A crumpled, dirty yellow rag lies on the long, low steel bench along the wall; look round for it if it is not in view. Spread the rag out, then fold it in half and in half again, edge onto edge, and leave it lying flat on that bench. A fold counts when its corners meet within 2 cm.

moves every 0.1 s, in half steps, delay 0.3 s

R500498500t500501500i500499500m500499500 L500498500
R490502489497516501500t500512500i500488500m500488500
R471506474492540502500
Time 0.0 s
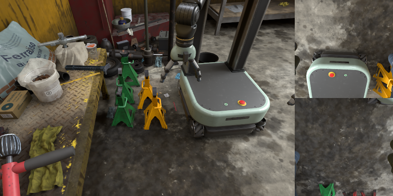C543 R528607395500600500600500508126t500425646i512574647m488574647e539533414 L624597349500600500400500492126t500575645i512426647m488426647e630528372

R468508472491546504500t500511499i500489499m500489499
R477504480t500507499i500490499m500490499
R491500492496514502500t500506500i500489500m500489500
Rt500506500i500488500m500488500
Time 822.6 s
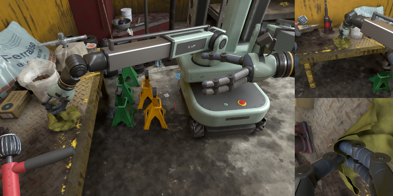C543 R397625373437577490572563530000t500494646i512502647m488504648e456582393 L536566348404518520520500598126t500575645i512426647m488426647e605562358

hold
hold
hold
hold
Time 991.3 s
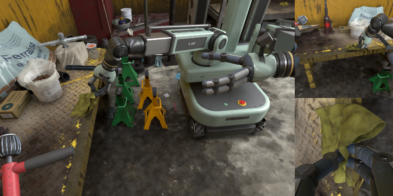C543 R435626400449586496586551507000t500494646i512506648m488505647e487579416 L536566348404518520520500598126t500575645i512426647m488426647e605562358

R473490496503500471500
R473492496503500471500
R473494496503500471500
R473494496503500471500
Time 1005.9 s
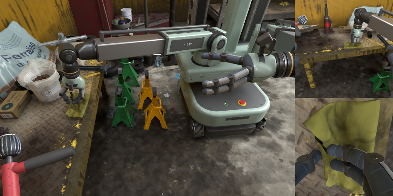C543 R412636396484599498598516508012t500458645i512487638m488487638e444580408 L536566348404518520520500598126t500575645i512426647m488426647e605562358

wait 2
Ri500507501m500507502
Ri500508502m500508503
Ri500509503m500509503
Ri500514507m500514507
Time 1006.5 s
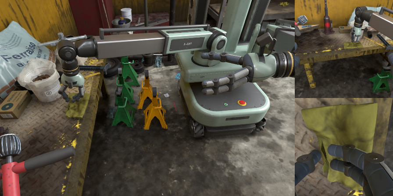C543 R412634397484599498598516508012t500458645i512487638m488487638e444578409 L536566348404518520520500598126t500575645i512426647m488426647e605562358

Ri500514507m500514507
Ri500514506m500514506
Ri500515505m500515505
Ri500515504m500515504
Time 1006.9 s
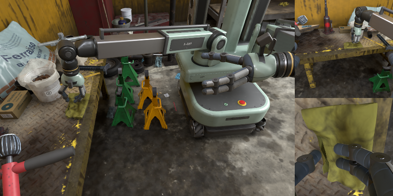C543 R412634397484599498598516508021t500458645i512496641m488497642e444578409 L536566348404518520520500598126t500575645i512426647m488426647e605562358

Ri500515504m500515504
Ri500515503m500514502
Ri500514502m500512501
Ri500512500m500511500
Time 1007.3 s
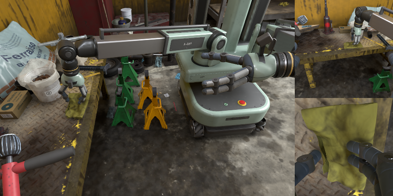C543 R412634397484599498598516508039t500458645i512514649m488515649e444578409 L536566348404518520520500598126t500575645i512426647m488426647e605562358

Ri500511500m500511500
Ri500511499m500511499
Ri500511499m500511499
Ri500511499m500511499
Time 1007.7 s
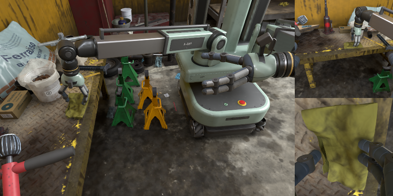C543 R412634397484599498598516508055t500458645i512531652m488530651e444578409 L536566348404518520520500598126t500575645i512426647m488426647e605562358

Ri500511498m500512498
Ri500511498m500511498
Ri500510497m500511497
Ri500511497m500511497
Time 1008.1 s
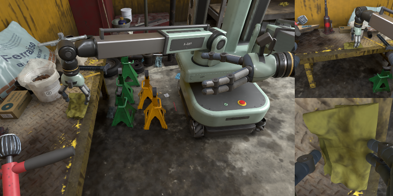C543 R412634397484599498598516508068t500458645i512543651m488543651e444578409 L536566348404518520520500598126t500575645i512426647m488426647e605562358

hold
hold
hold
R500494500498502499500
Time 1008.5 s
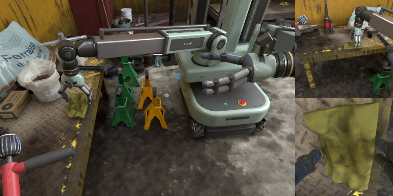C543 R412634397484599498598516508080t500458645i512555648m488556648e444578409 L536566348404518520520500598126t500575645i512426647m488426647e605562358

R500482507489506496500
R499466518477512491500
R498460531467514485500
R496464542463516481500
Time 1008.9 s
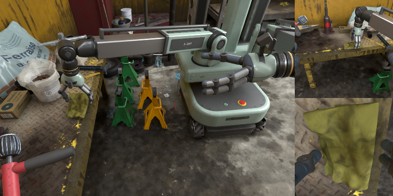C543 R412634397485599498598516508085t500458645i512560647m488560647e444578409 L536566348404518520520500598126t500575645i512426647m488426647e605562358

R495474553462516478500
R493482559461516475500
R493492563464514474500
R495504564464512474500
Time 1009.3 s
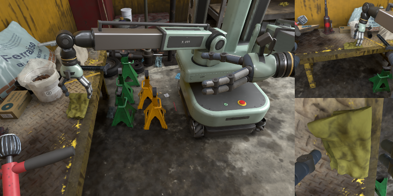C543 R412628402492598481600508497085t500458645i512560647m488560647e441574420 L536566348404518520520500598126t500575645i512426647m488426647e605562358

R496516554469510477500
R500524539475506483500
R502528524482504487500
R504532514486502492500
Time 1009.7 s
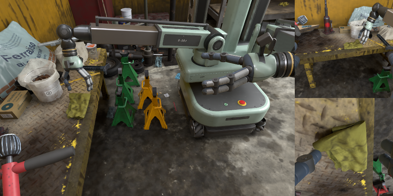C543 R411628411504592461599491489085t500458645i512560647m488560647e434575438 L536566348404518520520500598126t500575645i512426647m488426647e605562358

R502524508
hold
hold
R501500498
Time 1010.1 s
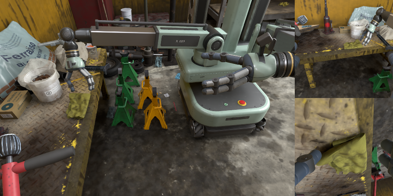C543 R411633415509587451598483488085t500458645i512560647m488560647e431582449 L536566348404518520520500598126t500575645i512426647m488426647e605562358

hold
hold
hold
R504498500492502502500t500491500i500498500m500497500
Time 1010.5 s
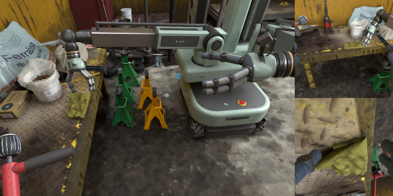C543 R411634416509586450598482488085t500458645i512560647m488560647e430584450 L536566348404518520520500598126t500575645i512426647m488426647e605562358

R507502500484502504500i500499500m500499500
R509504501478502506500t500492500i500490500m500490500
R507506500477502507500
R507506500477502507500
R507506500477502507500
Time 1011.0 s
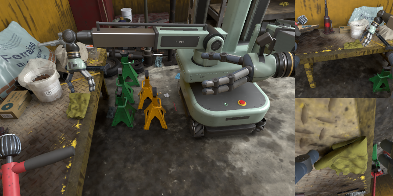C543 R412635415509585447598483488090t500452646i512559647m488559647e431586451 L536566348404518520520500598126t500575645i512426647m488426647e605562358

R507506500476502505500
R504506500477502503500
R503508499478502501500
R501508498480500502500
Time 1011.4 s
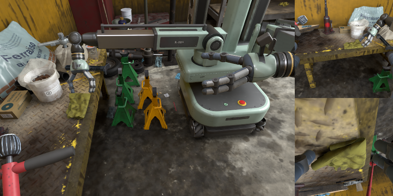C543 R413636415505577436598485489084t500449645i512551647m488550647e435591457 L536566348404518520520500598126t500575645i512426647m488426647e605562358

R501506494
R503502488492500502500
R503500483
R504498481
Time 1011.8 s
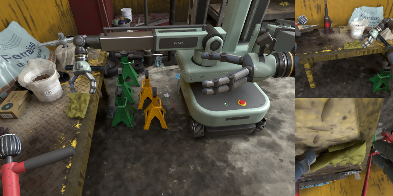C543 R413637415503569427598485490084t500449645i512550647m488550647e436596461 L536566348404518520520500598126t500575645i512426647m488426647e605562358

R504498481
R503498483
R503498488
hold
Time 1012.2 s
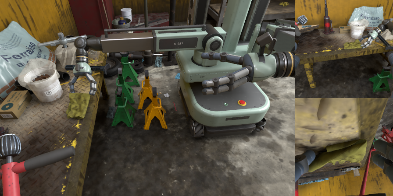C543 R413638412502566425599486491084t500449645i512550647m488550647e437598461 L536566348404518520520500598126t500575645i512426647m488426647e605562358

hold
hold
R502496497501502503500t500503500i500494500m500494500
R504492493500504507500t500509500i500488500m500488500
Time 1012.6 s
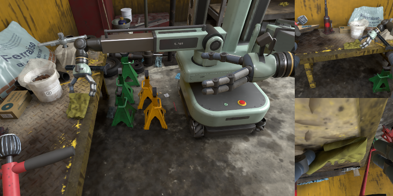C543 R414638410502566425599486491084t500449645i512550647m488550647e437598459 L536566348404518520520500598126t500575645i512426647m488426647e605562358

R505490491501506510500t500509500
R507488492502506513500t500509500i500495500m500495500
R507488495504506514500t500496500
R509490496503506515500t500503500i500493500m500493500
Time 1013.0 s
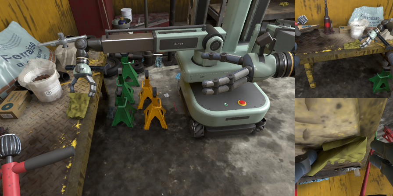C543 R414638410500566425599488489072t500454645i512543647m488543647e438598458 L536566348404518520520500598126t500575645i512426647m488426647e605562358

R510492494503506515500t500503500i500498500m500498500
R512494495501506514500t500510499i500495499m500495499
R511494497501506510500t500503500i500501500m500502500
R512496500502506508500m500502500
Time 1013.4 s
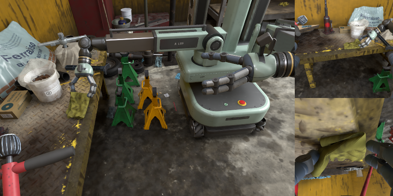C543 R415636409492567426599496486064t500457646i512538647m488537647e444596457 L536566348404518520520500598126t500575645i512426647m488426647e605562358

hold
R505498499
Rt500499500i500501500
hold
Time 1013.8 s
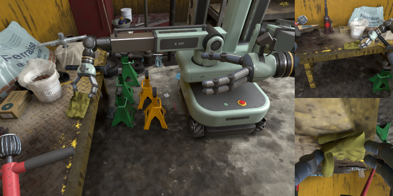C543 R416636408486567427598502483058t500462645i512537647m488537646e450596456 L536566348404518520520500598126t500575645i512426647m488426647e605562358

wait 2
R500496500501500498500t500501500i500499500m500499500
R497486498504496489500t500505500i500495500m500495500
R492478498510494476500
R488472497516490468500t500505500i500495500m500495500
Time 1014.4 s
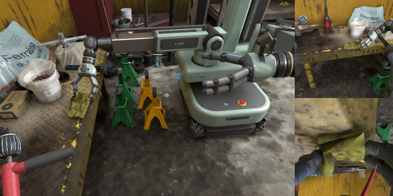C543 R417636408485567427598503482060t500461645i512538647m488538646e451596456 L536566348404518520520500598126t500575645i512426647m488426647e605562358

R486474496522488466500t500505500i500495500m500495500
R489476496526486476500t500505500i500495500m500495500
R489482496524486486500t500505500i500495500m500495500
R491488495525490494500t500505500i500495500m500495500
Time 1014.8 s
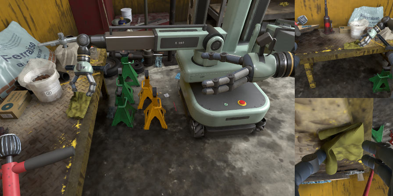C543 R416633408497573431599491486050t500466646i512533647m488533646e444592454 L536566348404518520520500598126t500575645i512426647m488426647e605562358

R491492495523492497500t500505500i500495500m500495500
R493494496519496499500t500505500i500495500m500495500
R495496497514498504500t500505500i500495500m500495500
R495498497510500506500t500505500i500495500m500495500
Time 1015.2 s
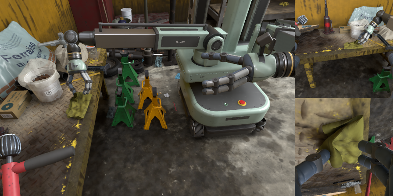C543 R414631407508581443598484491038t500472646i512527647m488527646e434585448 L536566348404518520520500598126t500575645i512426647m488426647e605562358

R495498497508500507500t500505500i500495500m500495500
R494498499506500506500t500505500i500495500m500495500
R494498499506498506500t500505500i500495500m500495500
R494500499507498509500t500505500i500495500m500495500
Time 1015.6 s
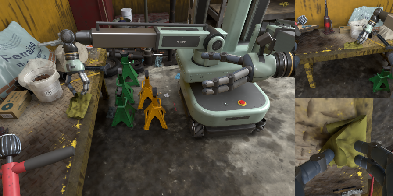C543 R413631407507586450599486491027t500478646i512522647m488522646e433582443 L536566348404518520520500598126t500575645i512426647m488426647e605562358

R494500499507500509500t500505500i500495500m500495500
R494502499508500507500t500505500i500495500m500495500
R494502499506500506500t500505500i500495500m500495500
R494502499503500506500t500505500i500495500m500495500
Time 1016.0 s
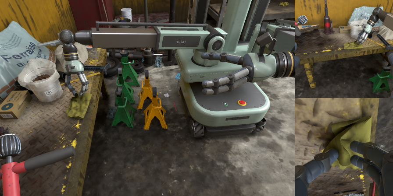C543 R411632407504588453599490491015t500484646i512516647m488516647e433581442 L536566348404518520520500598126t500575645i512426647m488426647e605562358

R494502499503500506500t500505500i500494500m500495500
R494502499502500508500t500505500i500494500m500495500
R494502499t500505500i500494500m500495500
R496500500500500504500t500505500i500494500m500495500
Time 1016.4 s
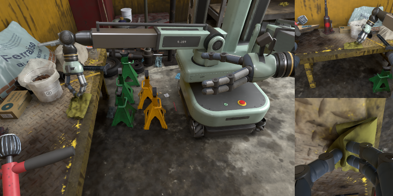C543 R410633407501589455599494491004t500490646i512510647m488511647e433581440 L536566348404518520520500598126t500575645i512426647m488426647e605562358

R496498500t500506500i500493500m500494500
Rt500502499i500494499m500493499
Rt500508497i500493497m500494498
Rt500517492i500486493m500487494
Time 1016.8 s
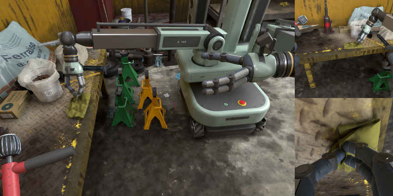C543 R409633407498590456600497491000t500493647i512506648m488507648e434582439 L536566348404518520520500598126t500575645i512426647m488426647e605562358

Rt500525487i500481490m500482491
Rt500526485i500479489m500480489
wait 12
R503490502
R508484502
R511478504
R511476504
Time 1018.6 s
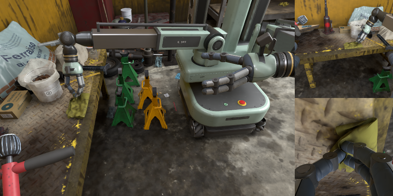C543 R408633407498590456600497491000t500494647i512504648m488506648e434582439 L536566348404518520520500598126t500575645i512426647m488426647e605562358

R515474506501500498500
R519474507
R524472507500500496500
R524472507499500495500
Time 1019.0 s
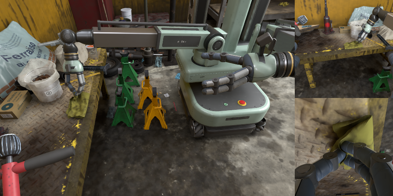C543 R410631407498590456600498491000t500494647i512504648m488506648e435580440 L536566348404518520520500598126t500575645i512426647m488426647e605562358

R522476506499500495500
R522482506499500495500
R522484506500500496500
R522486506500498496500
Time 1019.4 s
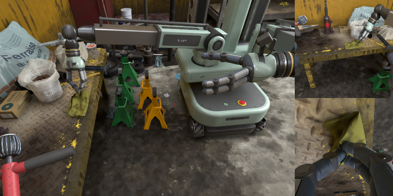C543 R413627408500590456599496490000t500494647i512504648m488506648e437576441 L536566348404518520520500598126t500575645i512426647m488426647e605562358

R522486506500498496500
R520486505
R516490505499500497500
hold
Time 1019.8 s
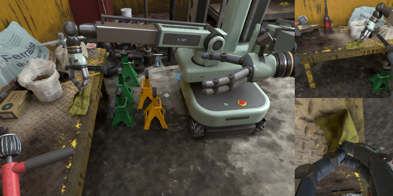C543 R417624409502590456599493491000t500494647i512504648m488506648e439574442 L536566348404518520520500598126t500575645i512426647m488426647e605562358

hold
hold
hold
hold
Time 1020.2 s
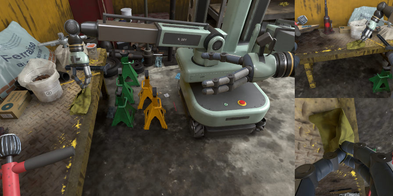C543 R419623410504589455599491491000t500494647i512504648m488506648e441573443 L536566348404518520520500598126t500575645i512426647m488426647e605562358

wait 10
Rm500481490
R506498501497500501500t500517490i500487492m500487493
R507500504493502500500t500502496i500501497m500500497
R506502506490502501500t500489499i500512499m500511499
R506506506486502501500t500487499i500514499m500513499
R507512509485502503500t500486501i500514500m500513501
R507518509480502502500t500494500i500507500m500506500
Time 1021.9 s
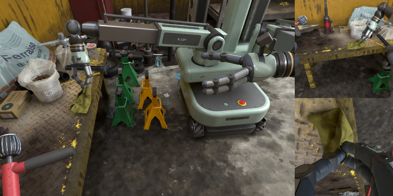C543 R420623411504588453599491491000t500493645i512506647m488507646e442574444 L536566348404518520520500598126t500575645i512426647m488426647e605562358

R508522510478502501500i500502500
R508526510477502503500m500499500
R507526511477502503500i500499500
R507530511476502502500
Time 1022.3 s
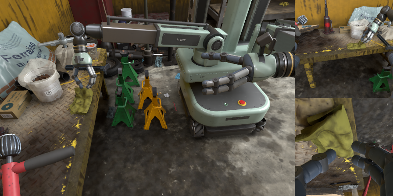C543 R421626412503583445599491491022t500480645i512519646m488519646e443578449 L536566348404518520520500598126t500575645i512426647m488426647e605562358

R505528512476502502500
R505528512477502503500
R503524511480502502500
R502516508487502502500
